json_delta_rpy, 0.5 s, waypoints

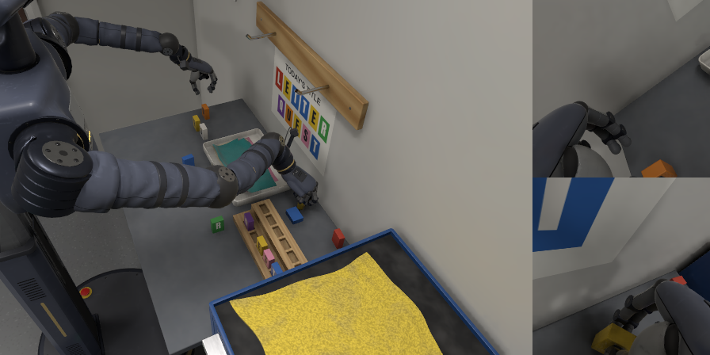R 663 -68 37, 7 5 -100, 60 -80 0, 13, tips 15 32 124, 24 59 126, 7 60 125, -10 41 57, -21 40 52. L 522 475 121, 0 0 -100, -100 -5 0, 32, tips 15 -23 124, 24 -71 125, 6 -71 126, -10 -40 66, -21 -39 59. Base. Camera 179 -794 1011, 30 63 -72, 92 -40 4

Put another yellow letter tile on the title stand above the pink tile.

{"right": {"position": {"x": -0.3, "y": -0.3, "z": 17.7}, "rotation": {"roll": 0.0, "pitch": 0.0, "yaw": 0.3}, "grip": 0.00, "thumb": {"thumb_x": 1.8, "thumb_y": 14.8, "thumb_z": -4.4}, "index": {"index_x": -1.6, "index_y": -8.8, "index_z": -2.9}, "middle": {"middle_x": -0.5, "middle_y": -6.7, "middle_z": -2.8}, "ring": {"ring_x": -1.0, "ring_y": 0.9, "ring_z": -0.8}, "little": {"little_x": -0.1, "little_y": 1.3, "little_z": -1.3}}, "left": {"position": {"x": -0.2, "y": -0.2, "z": 0.0}, "grip": 0.33, "thumb": {"thumb_x": 0.1, "thumb_y": 0.0, "thumb_z": 0.0}, "index": {"index_x": 0.0, "index_y": 0.1, "index_z": -0.4}, "middle": {"middle_x": 0.0, "middle_y": -0.1, "middle_z": 0.0}, "ring": {"ring_x": 0.0, "ring_y": -0.1, "ring_z": -0.3}, "little": {"little_x": 0.2, "little_y": 0.0, "little_z": 0.0}}, "base": {"forward": 0.1, "left": 0.0, "turn_left": 0.0}}
